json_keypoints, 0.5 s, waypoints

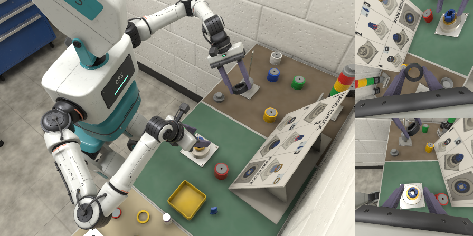R 464 -36 98, 28 51 -81, 88 -48 0, 66. L 546 196 152, 52 -23 -82, -85 -26 -46, 58. Camera 661 -535 970, -29 51 -81, 92 39 -8
{"right": {"points": [430.1, -97.7, 195.4, 426.4, -15.4, 98.2, 501.4, -56.6, 98.1]}, "left": {"points": [484.0, 224.3, 250.5, 512.7, 186.0, 133.7, 579.3, 206.3, 169.7]}}

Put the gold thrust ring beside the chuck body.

{"right": {"points": [429.2, -97.7, 161.3, 425.3, -15.3, 64.2, 500.4, -56.5, 64.0]}, "left": {"points": [483.8, 224.0, 251.1, 516.7, 187.0, 136.5, 575.0, 204.8, 168.1]}}
